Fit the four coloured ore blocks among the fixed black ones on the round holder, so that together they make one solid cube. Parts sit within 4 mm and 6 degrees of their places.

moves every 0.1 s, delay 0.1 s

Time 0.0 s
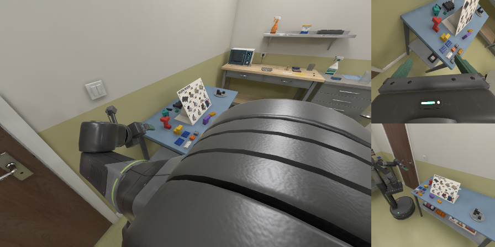C537 R451592352511566574588459523110e509519256

hold
R500498500
R500493500e500493500
R499486501e499484500
R499481501e499480500
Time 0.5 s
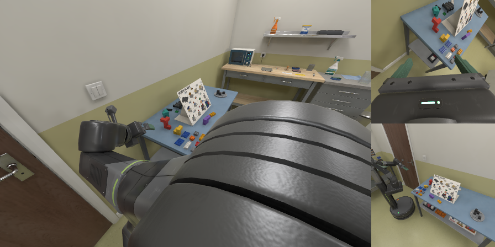C537 R451592352511566574588459523110e509520256

R500476500e502481499
R500475500e502480499
R499477501e501479500
R499479501e500480500
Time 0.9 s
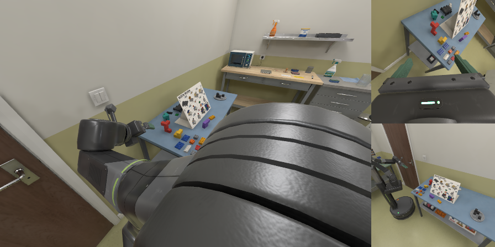C537 R451590352511566574588459523110e510521255

R500480501e500480500
R500480500e500480500
R499481500e500479501
R499481500e499479501
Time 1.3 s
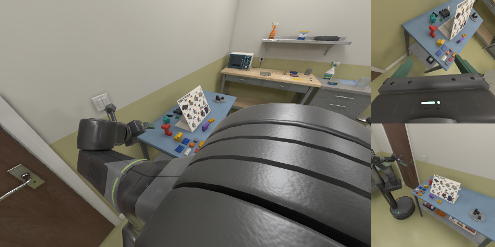C537 R451590352511566574588459523110e510521255

R499479501e500479500
R500480501e500479500
R500481501e499479500
R499485500e497478501
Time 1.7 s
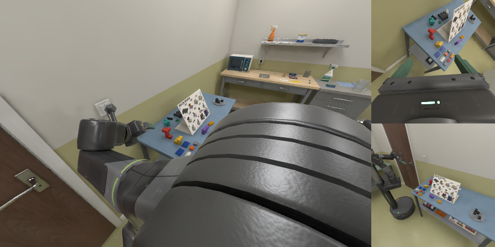C537 R451591352511566574588459523110e510521255

R499491500e497484501
hold
hold
hold
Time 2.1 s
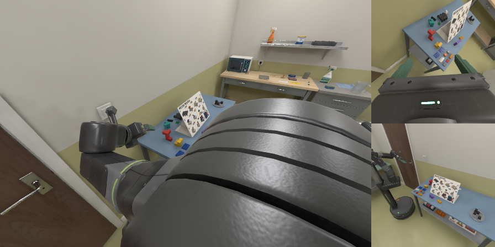C537 R451592352511566574588459523110e509519256

hold
hold
B499498500
B496493502
B492485505
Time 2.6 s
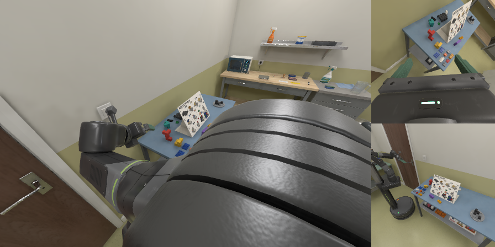C537 R451592352511566574588459523110e509519256

B488475508
B483467510
B479460512
B477454514
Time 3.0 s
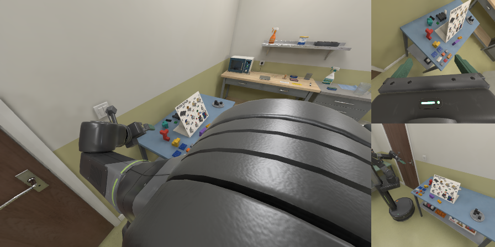C537 R451592352511566574588459523110e510519256

B475448515
B472444516
B470442517
B470440518
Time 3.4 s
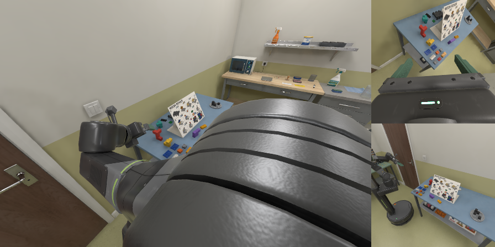C537 R451592352511566574588459523110e509519256

B470440518
B471441518
B472443517
B473446516
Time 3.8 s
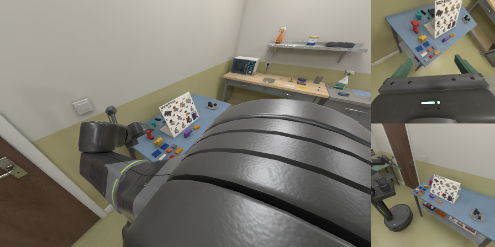C537 R451592352511566574588459523110e509519256

B475452515
B479458513
B483465511
B486472508
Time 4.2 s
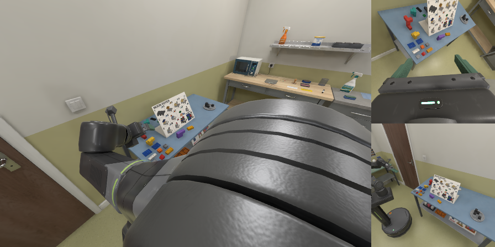C537 R450592352510566574588460523110e508519256

B490480506
B494489503
B499496501
B502495501
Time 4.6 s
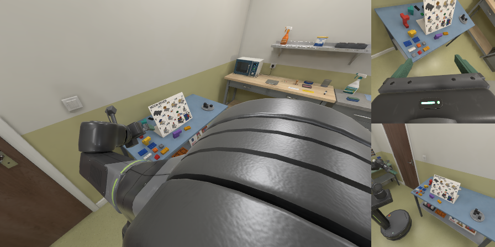C537 R450592352510566574588460523110e508519256

B505489502
B507482504
B509475505
B511468506
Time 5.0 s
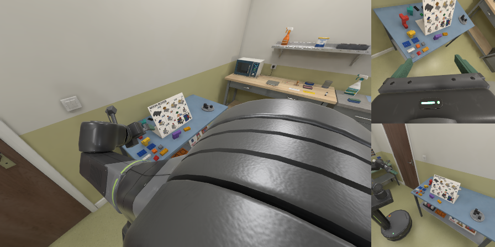C537 R451592352511566574588459523110e510519256

B514463507
B516458509
B517453510
B519448511
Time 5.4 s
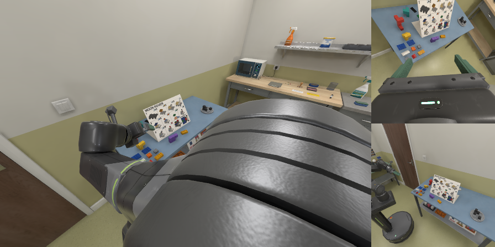C537 R451592352511566574588459523110e509519256

B521444511
B522441512
B523438513
B524436513
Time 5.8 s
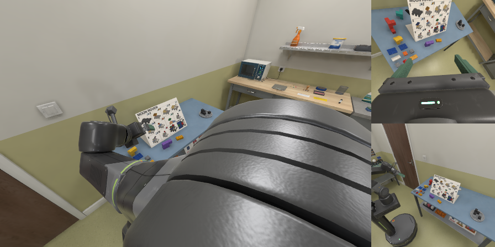C537 R451592352511566574588459523110e509519256

B525434513
B525433513
B525433514
B525434514
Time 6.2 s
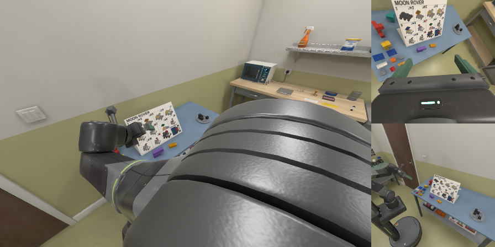C537 R451592352511566574588459523110e509519256

B525435513
B524436513
B523438513
B522441512
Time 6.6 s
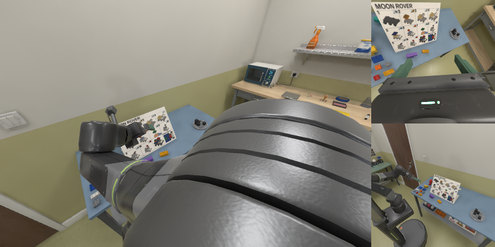C537 R451592352511566574588459523110e509519256

B521445511
B519449510
B517453509
B515458509
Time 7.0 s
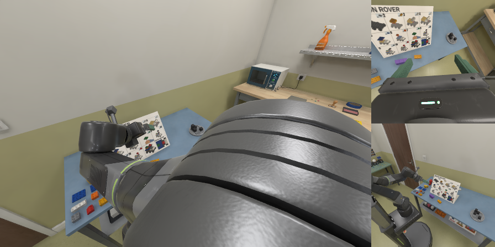C537 R451592352511566574588459523110e509519255

R499500500 B514464508
B512470506
B509476505
B506482504
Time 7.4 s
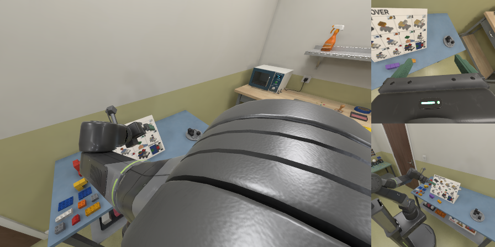C537 R451592352511566574588459523110e509519255

B504489502
hold
hold
hold
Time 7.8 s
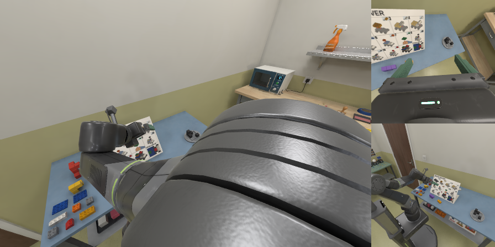C537 R451592352511566574588459524110e509519255

hold
hold
R493502499500504500460
R484504497499508501460
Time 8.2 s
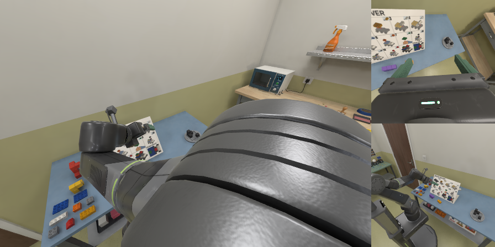C537 R451592352511566574588459523110e509519256

R474506497499514501460
R469508495498520502500
R466511494498525502500
R467511492498528503460
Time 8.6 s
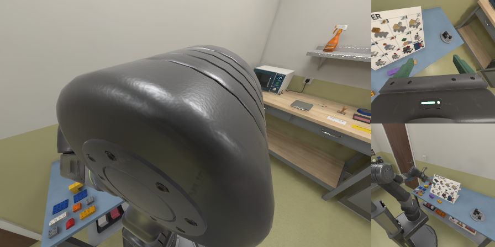C537 R441595350524567570592461505092e496513269

R468511492499528503500
R471511492499529503500
R474511491499529503500
R475510491500529504500
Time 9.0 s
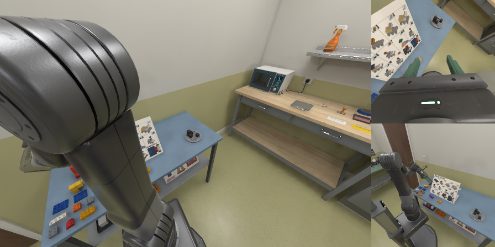C537 R427599347548570553587465466060e468510281

R475510491500530504500
R475511491500530503500
R476512492501529503500
R476512492501529503500
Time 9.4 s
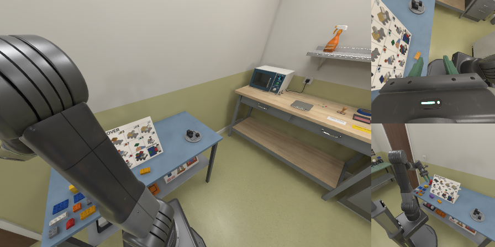C537 R416604342563573527565469431052e447514288

R476511492501530503500
R476511492502530503500
R477511492503529503500
R478511492503529503500
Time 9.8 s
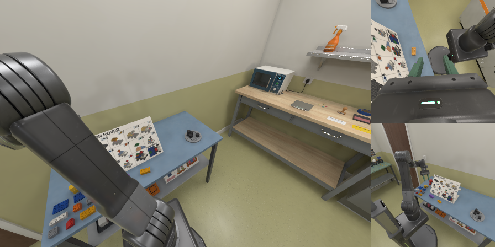C537 R405610339566575499529474408052e433519295

R478512493502530502500
R478512494502530502500
R477513495503530501500
R477513495503530501500
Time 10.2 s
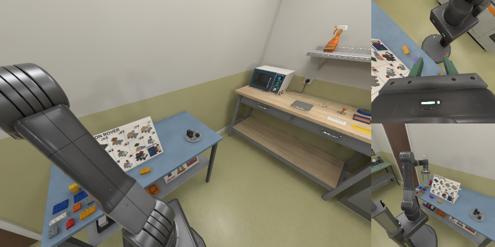C537 R394615335558578474486478403052e425524302

R477514495503530501500
R477514496504530501500
R477515497504530500500
R477515498503530500500
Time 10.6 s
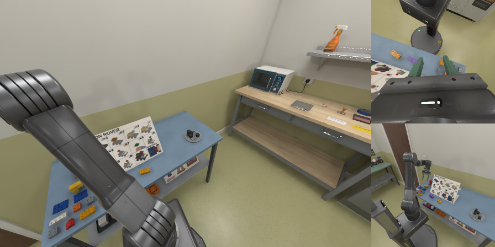C537 R385621334543579457449482416052e421528308

R476516499503529500500
R476517500503529499500
R477518501503530499500
R477518503503530499500
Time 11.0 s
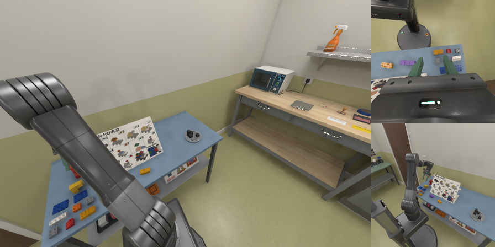C537 R372629333520582446414487450052e419531312

R478518503503530498500
R478520504502530498500
R478521505502530498500
R478522506502529498500
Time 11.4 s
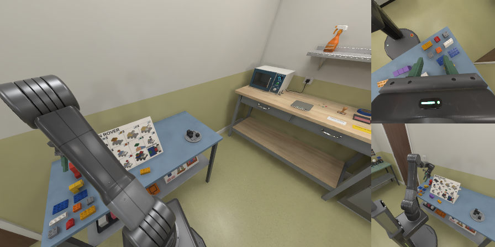C537 R361638335497583445401492493052e418533315

R478523506502529497500
R477525507501529497500
R476527507501529498500
R477529507501528498500
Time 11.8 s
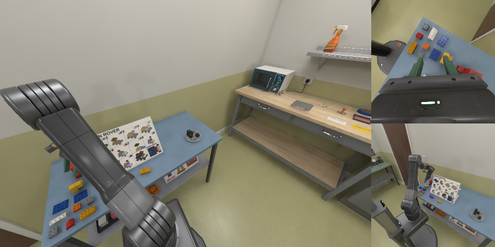C537 R351648338478585452407497537052e414536317

R479528505500525498500
R482526503500520498500
R487523501500513499500
R492518500501508500500
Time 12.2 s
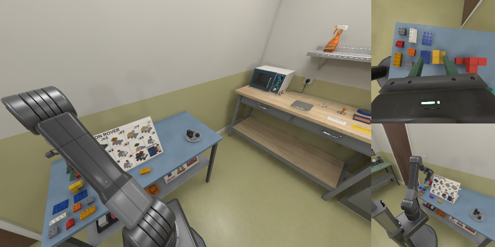C537 R341661341465586463427500568052e408541318

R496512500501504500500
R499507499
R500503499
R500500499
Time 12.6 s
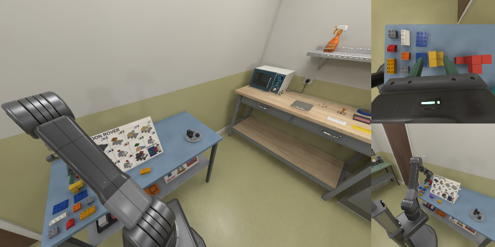C537 R338667341463587466432500574052e405545319

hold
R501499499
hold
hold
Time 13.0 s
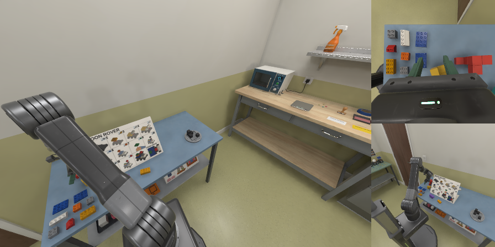C537 R338668340463587466432500574052e405545319

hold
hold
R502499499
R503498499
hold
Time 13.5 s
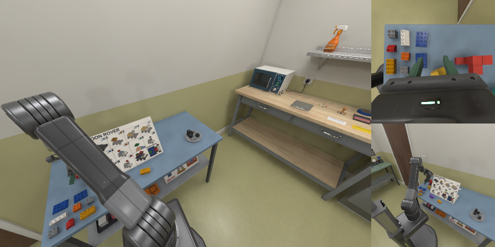C537 R338668340463587466432500574052e405545319

hold
hold
R505499503503497496500
R510499507508494492500
R513499509513490489500
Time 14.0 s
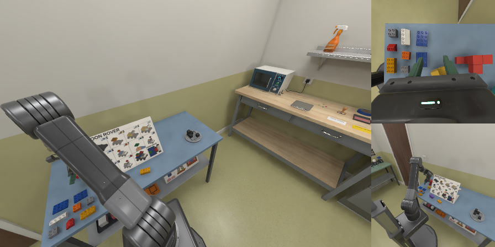C537 R339667341466588467431500572052e405545318

R515499510516487486500
R513499511516487486500
R512499511516489488500
R511499509513491491500
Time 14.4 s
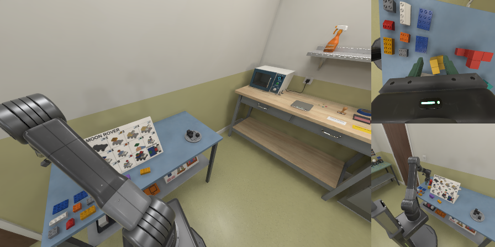C537 R344667346488598483419500559052e403544313

R509499507510493494500
R506499505507496496500
R504498503504498498500
R503498502502499499500
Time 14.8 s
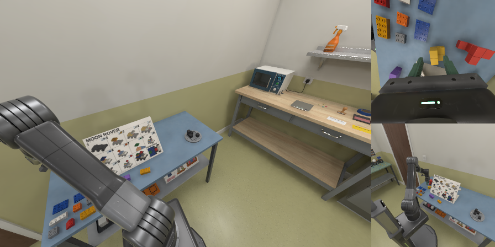C537 R348667349499600498414500550052e401544310

R503499501
hold
hold
hold
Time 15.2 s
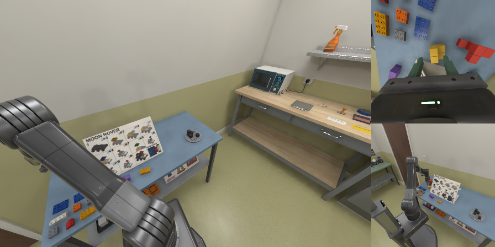C537 R348667350500600500413500550052e401543309

R501510500
R501521501
R501528501
R501528500
R502525499
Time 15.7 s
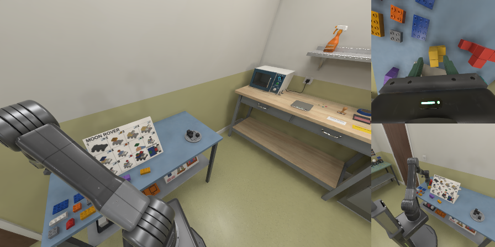C537 R348675350500600499413500550052e398548311

R501519499
R501513500
R501508500
hold
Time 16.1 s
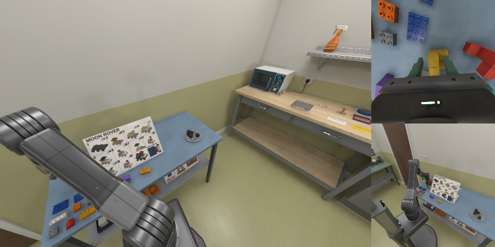C537 R348684350500600499413500550052e394554313

hold
R501499500501499500500
hold
R501499499500500500500
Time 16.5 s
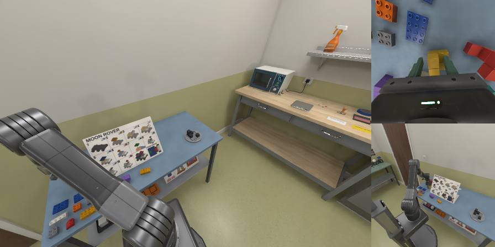C537 R348685350500600500413500549052e393554313

R502499499500500500460
R502499500500500500460
R501499500500500501460
hold
R501499499500500500460
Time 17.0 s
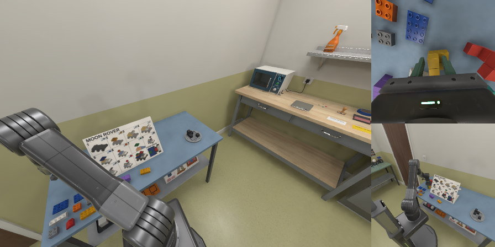C537 R348685350500600500413500549033e393554313

R501499499500500500473
R501498500
R501494500
R501488499
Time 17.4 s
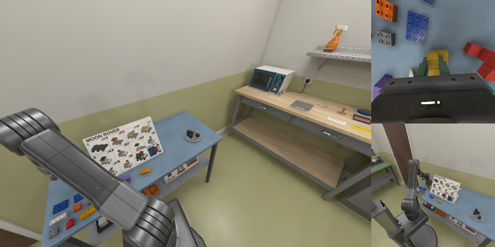C537 R348685350500600500413500549026e393554313

R501480499
R501474499
R501476500
R501481501
